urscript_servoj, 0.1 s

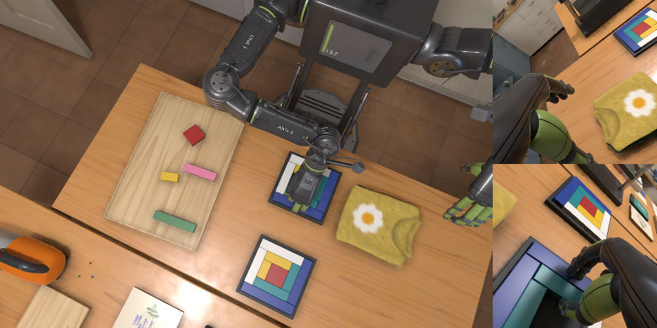R joints 88 11 -97 102 46 -87 94, 480 42 36, 5 -4 -100, 100 1 5, 33, tips 16 22 125, 24 70 125, 7 71 125, -10 41 65, -21 39 59. L joints 5 113 27 119 104 -74 39, 384 329 291, 0 0 -100, -100 0 0, 96, tips 15 12 123, 21 -106 124, 4 -106 125, -13 -107 122, -28 -104 102. Torso joints 376. Base. Camera 692 -32 1014, -24 -12 -96, -41 91 -1
servoj([1.5311, 0.1908, -1.6852, 1.7871, 0.8105, -1.5246, 1.6331]) # right
rq_move(167) # right
set_thumb([0.016, 0.022, 0.125]) # right
set_index([0.024, 0.070, 0.125]) # right
set_middle([0.007, 0.071, 0.125]) # right
set_ring([-0.010, 0.041, 0.065]) # right
set_little([-0.021, 0.039, 0.059]) # right
servoj([0.0787, 1.9798, 0.4630, 2.0856, 1.8085, -1.2846, 0.6855]) # left
rq_move(0) # left
set_thumb([0.015, 0.012, 0.123]) # left
set_index([0.021, -0.106, 0.124]) # left
set_middle([0.004, -0.106, 0.125]) # left
set_ring([-0.013, -0.107, 0.122]) # left
set_little([-0.028, -0.104, 0.102]) # left
set_torso([0.376])
set_base([0.000, 0.000, 0.0000])

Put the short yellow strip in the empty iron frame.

servoj([1.5395, 0.1936, -1.6761, 1.7911, 0.8206, -1.5309, 1.6274]) # right
rq_move(169) # right
set_thumb([0.015, 0.023, 0.124]) # right
set_index([0.024, 0.071, 0.125]) # right
set_ring([-0.010, 0.040, 0.065]) # right
